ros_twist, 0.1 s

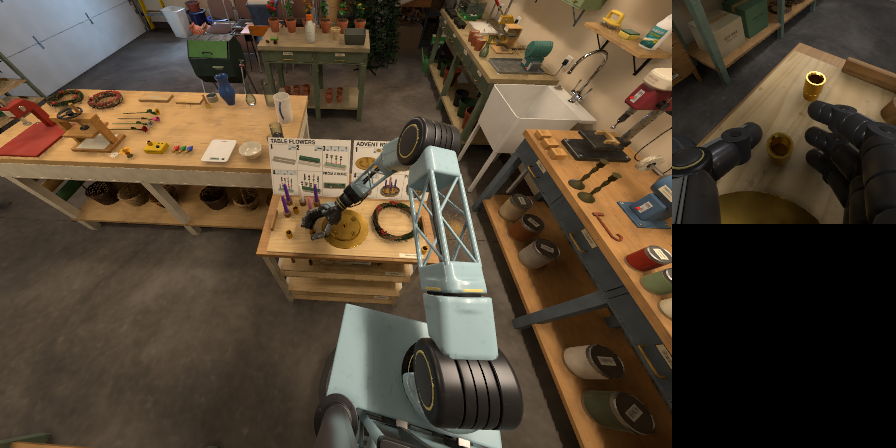R 547 469 56, -52 62 -58, 77 64 0, 46, tips 0 -36 176, 30 33 178, 0 33 178, -30 38 178. Camera 10 220 965, 55 13 -83, 23 -97 0

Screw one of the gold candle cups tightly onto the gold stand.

twist: {linear: {x: 0.003, y: 0.001, z: 0.113}, angular: {x: -0.11, y: -0.12, z: 0.00}}
gripper: {position: 0.046}
thumb: {thumb_x: 0.000, thumb_y: 0.000, thumb_z: 0.000}
index: {index_x: 0.000, index_y: 0.000, index_z: 0.000}
middle: {middle_x: 0.000, middle_y: 0.000, middle_z: 0.000}
ring: {ring_x: 0.000, ring_y: 0.000, ring_z: 0.000}
